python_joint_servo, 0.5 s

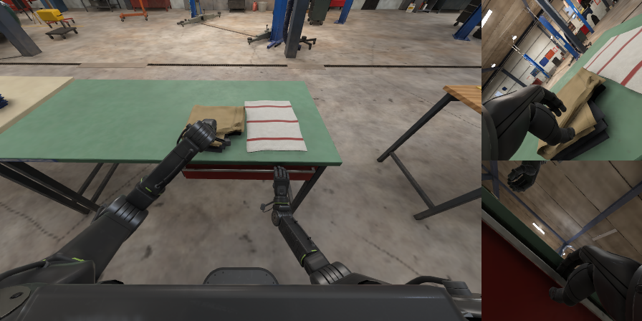R joints 5 7 -21 58 27 57 -18, 550 -161 767, 98 -1 -21, 21 0 98, 27, tips 13 19 104, 18 59 105, 4 59 105, -10 60 102, -23 61 92. L joints 38 22 -42 103 2 -77 43, 613 112 937, 33 6 -94, -94 2 -33, 30, tips 13 -18 104, 17 -60 105, 3 -60 105, -10 -60 102, -23 -62 92. Torso joints 721. Base. Head 0 52. Camera 129 0 1385, 62 0 -78, 0 -100 0
right.servo_j([0.090, 0.114, -0.371, 1.011, 0.479, 0.988, -0.306])
right.gripper.move(0.027)
right.move_thumb(0.013, 0.019, 0.104)
right.move_index(0.018, 0.059, 0.105)
right.move_middle(0.004, 0.059, 0.105)
right.move_ring(-0.010, 0.060, 0.102)
right.move_little(-0.023, 0.061, 0.092)
left.servo_j([0.671, 0.390, -0.728, 1.806, 0.034, -1.338, 0.747])
left.gripper.move(0.030)
left.move_thumb(0.013, -0.018, 0.104)
left.move_index(0.017, -0.060, 0.105)
left.move_middle(0.003, -0.060, 0.105)
left.move_ring(-0.010, -0.060, 0.102)
left.move_little(-0.023, -0.062, 0.092)
torso.move(0.721)
base.move(0.000, 0.000, 0.000)
head.move(0.001, 0.899)

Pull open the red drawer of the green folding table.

right.servo_j([0.094, 0.113, -0.370, 1.008, 0.479, 0.986, -0.306])
right.gripper.move(0.018)
right.move_thumb(0.013, 0.023, 0.104)
right.move_index(0.018, 0.055, 0.105)
right.move_middle(0.004, 0.053, 0.105)
right.move_ring(-0.010, 0.053, 0.102)
right.move_little(-0.023, 0.055, 0.092)
left.move_index(0.017, -0.061, 0.105)
left.move_little(-0.023, -0.063, 0.092)
head.move(-0.002, 0.899)
